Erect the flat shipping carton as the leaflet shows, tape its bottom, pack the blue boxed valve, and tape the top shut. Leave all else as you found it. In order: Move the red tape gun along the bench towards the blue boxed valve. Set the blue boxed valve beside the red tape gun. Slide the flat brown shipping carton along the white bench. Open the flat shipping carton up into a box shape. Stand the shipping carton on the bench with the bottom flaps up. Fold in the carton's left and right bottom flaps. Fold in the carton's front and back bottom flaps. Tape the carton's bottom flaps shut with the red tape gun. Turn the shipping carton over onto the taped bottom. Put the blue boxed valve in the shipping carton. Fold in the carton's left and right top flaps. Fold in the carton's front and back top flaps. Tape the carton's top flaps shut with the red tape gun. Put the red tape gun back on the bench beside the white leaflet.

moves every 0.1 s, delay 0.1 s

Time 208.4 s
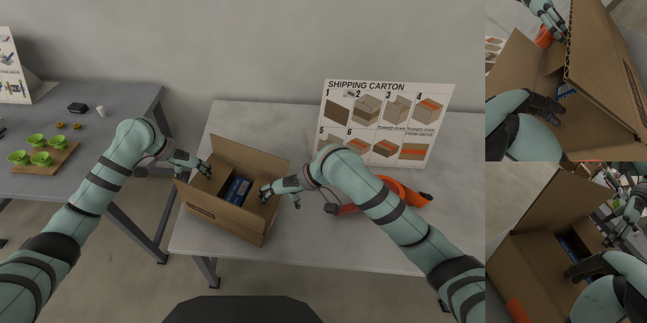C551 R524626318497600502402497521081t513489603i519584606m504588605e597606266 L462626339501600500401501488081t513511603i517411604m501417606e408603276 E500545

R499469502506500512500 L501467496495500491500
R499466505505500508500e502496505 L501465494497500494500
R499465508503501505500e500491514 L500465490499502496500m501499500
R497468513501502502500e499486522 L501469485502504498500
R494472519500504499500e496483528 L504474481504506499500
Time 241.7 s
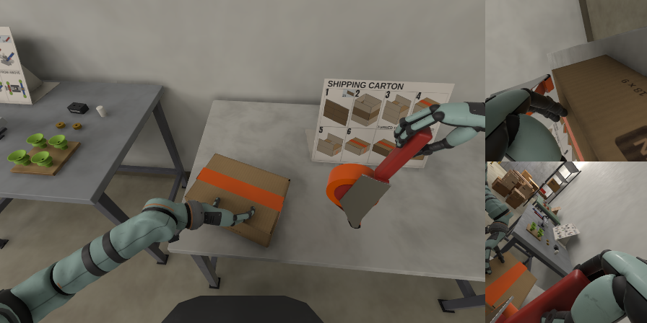C551 R572566312464592514416461538018t516520605i518550604m504551604e633562238 L493627315535556575408505539081t513511603i518415605m503410605e397611253 E500545

R499497500500500500500t502536485 Lt513495501
Lt513496500
hold
R498498500500500500500 Lt511496500
Lt508496501
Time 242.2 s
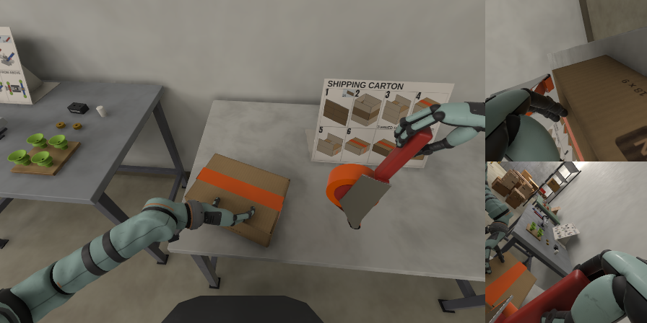C551 R572566312464592515416461538018t516520605i518550604m504551604e633562238 L493627315536556575408505540081t513511602i518416605m503410605e396610253 E500545

Lt505496501
R499497499500500500500 Lt507496501
Lt502496501i505512503
Lt502496500
Rt501536484 Lt505496500i505511502
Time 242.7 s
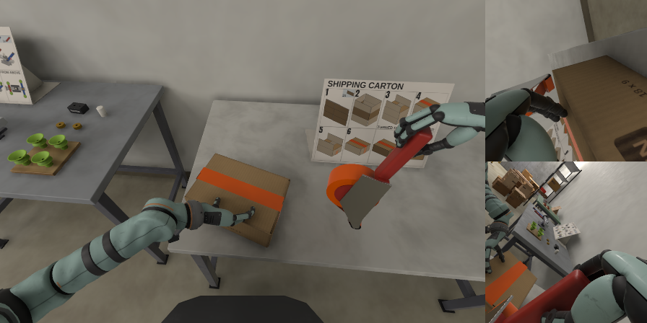C551 R572566312465592515416462538018t516520605i518550604m504551604e633561238 L493627315536557574408506539081t511510602i517416606m503410605e396610253 E500545

Lt502496500
Lt506497501
Lt503497501i506510502
hold
Lt506498501i506510502
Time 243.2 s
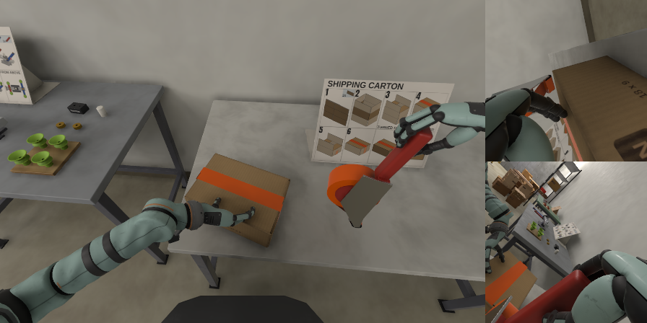C551 R572566312465592515416462538018t514521605i518550604m504552604e633561238 L493627315536557574408507539081t510508602i517416605m503410605e396610253 E500545

hold
Li507511502
hold
Lt506498500
hold
Lt505498500
Lt506498501
Lt506498501
hold
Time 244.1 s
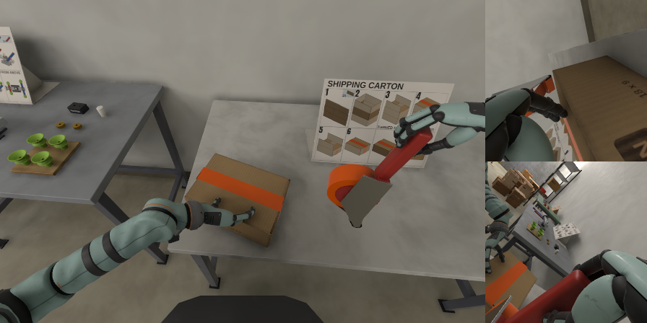C551 R572566312465592515416462538018t514521605i518550604m504552605e633561238 L493627315536557574408507539081t511508602i517416606m503410605e396610253 E500545

hold
Lt505498500
Lt506498500
Lt502498500i507511502
Lt506498501
Lt502497501
Li508511502
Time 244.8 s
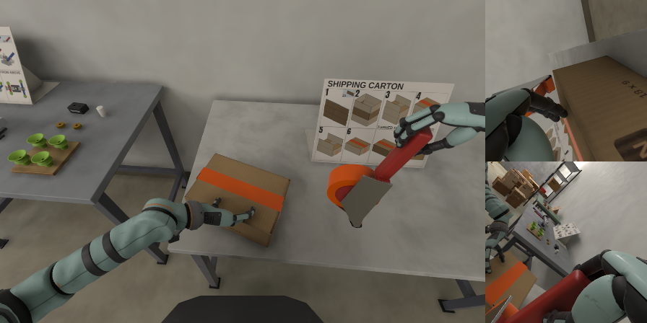C551 R572566312465592515416462538018t514521605i518550604m504552605e633561238 L493627315536557574408507539081t510508602i517416606m503410605e396610253 E500545

Lt506498501
hold
hold
hold
Lt505498500
Lt506498500
Ri499485494 Lt505498500
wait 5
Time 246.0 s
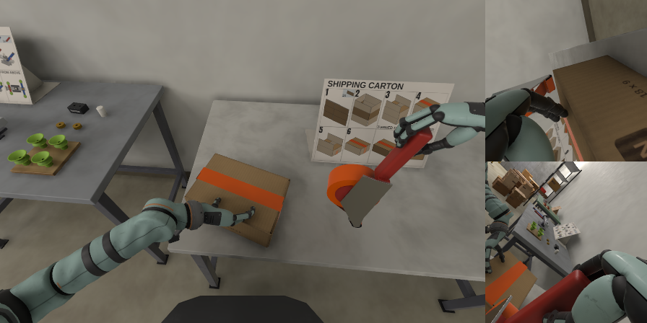C551 R572566312465592515416462538018t514521605i518551604m504552605e633561238 L493627315536556574408507539081t511508602i518416606m503410605e396611253 E500545

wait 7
Li507511502
hold
Lt505498501
hold
hold
Lt505498500
Lt502498500
hold
Lt506498501
R510499507499503498500 Lt505498501
R527501519497507496500t504536484
R537502525497510495500 Lt506499500
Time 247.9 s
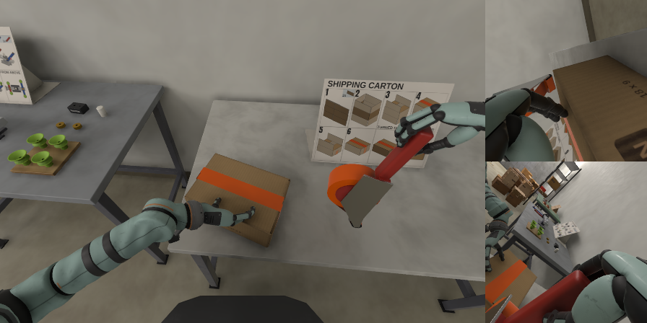C551 R574566314466593515416463540018t514521605i518551605m504552605e633561238 L493627315536556574408507539081t511508602i518416606m503410605e397611253 E500545

R539502527497511495500
R540502527497511494500
R540502527497511494500 Lt505498501
R540502527497512494500 Lt506498501
R539502527497512494500 Lt504498501
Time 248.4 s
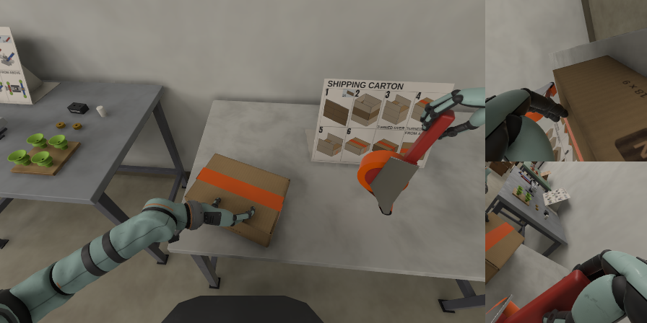C551 R596569328478597513422474557018t514521605i518551605m504552605e633554243 L493627315536556574408507539081t511508602i518416606m503410605e396610253 E500545

R539502527497511493500 Lt506498501
R540502528497511493500 Lt502498500
R540502528497512494500 Lt506498500
R540502527497512494500 Lt505498500
R539502527498511493500
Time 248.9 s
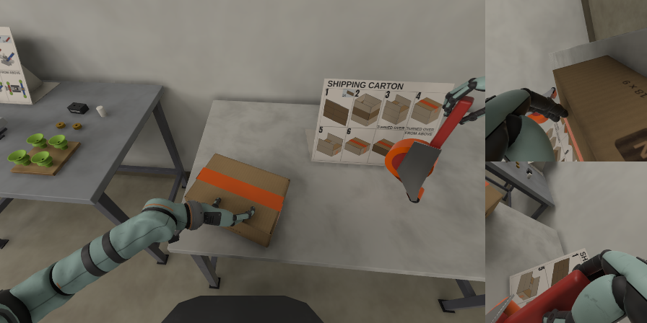C551 R620572344490599509434486574018t514522605i518551605m504552605e629553256 L493627315536557574408507539081t511508602i518416606m503410605e396611253 E500545

R538502527498511493500
R533503524498510493500
R526506519498509493500
R516510513500507492500 Li506510502
R507513507501505492500
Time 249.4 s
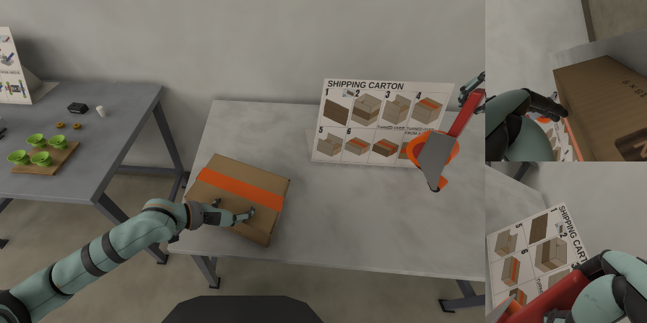C551 R640576357501600505448497586017t514522605i518551605m504552605e620551275 L493627315536557574408507539081t511508602i518416606m503410605e396610253 E500545

R499517500502504493500
R490520495503502493500
R480517489504501491500 Lt504499501
R469510483506500488500 Lt506499501
R462507479508500486500 Lt504498501
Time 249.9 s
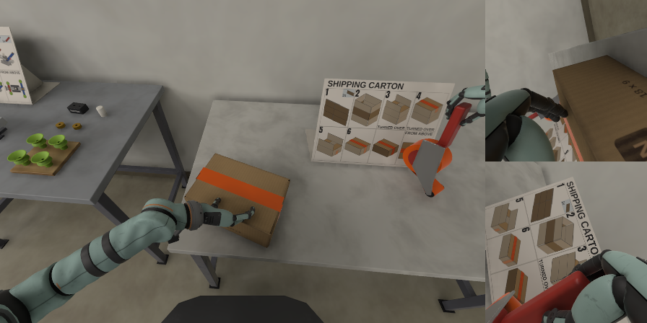C551 R639587356517598509453500588017t515522605i518552605m504552605e625557264 L493627314536557574408507539081t511508602i517416606m503410605e396610253 E500545

R459508479508500485500 Lt506498500
R460510480508499485500 Lt504498500
R461512480507499486500 Li507509501
R462515481507499486500
R464517481507499486500
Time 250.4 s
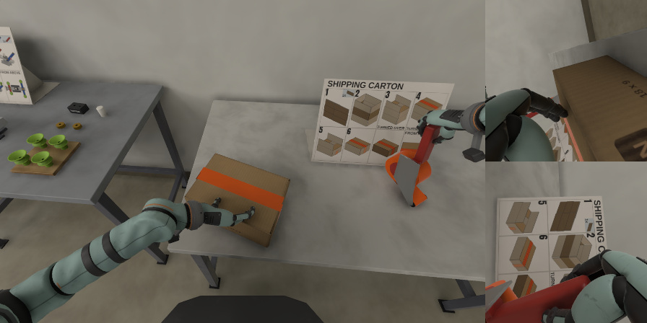C551 R619593346544587523453500588017t515523605i518552605m504553605e632551246 L493627315536556574408507539081t511508602i517416606m503410605e396611253 E500545

R466519482507500487500t503533484i499483493m499488494 Lt506499501
R468522484507500489500 Li507511502
R469524484505500492500 Lt506499500i506512502
R470527484503500495500 Lt505499500
R471530486502500497500 Lt504499500
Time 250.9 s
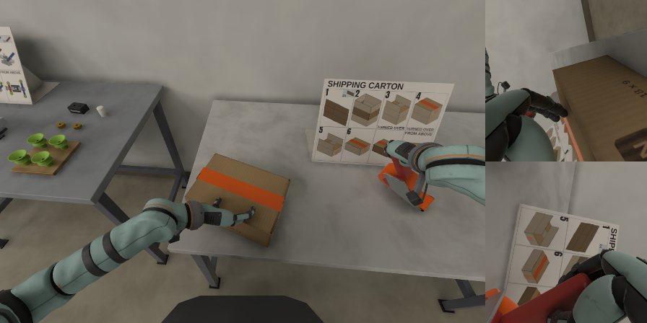C551 R601605337562572533453500588017t510524604i520551605m503556606e631564245 L493627315536556574408507539081t511508603i518416605m503410605e397611253 E500545

R473531487t510532485i497484494m501484494
R476531487
R479531489t515532485i496486494m500484493
R482532491499500502500 Lt506499501
R485532493499499503500t516534484i497485494m500487494
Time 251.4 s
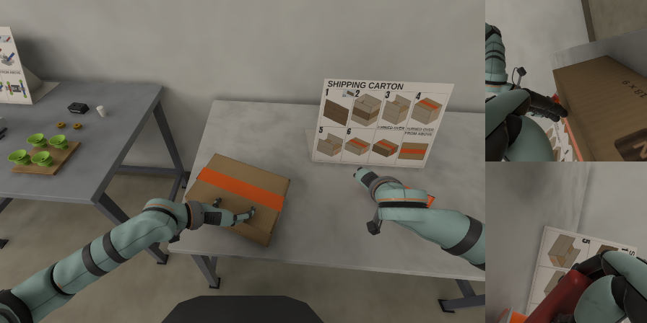C551 R588622329565568534453500588017t506523604i520550605m504554605e625585246 L493627315536556574408507539081t510508602i517416605m503410605e397611253 E500545

R488530495 Li507511502
R490528495t516535484m502490496 Lt506499500
R492525496
R493521497e496506497
R494518498i499482492m500492497 Lt505499500
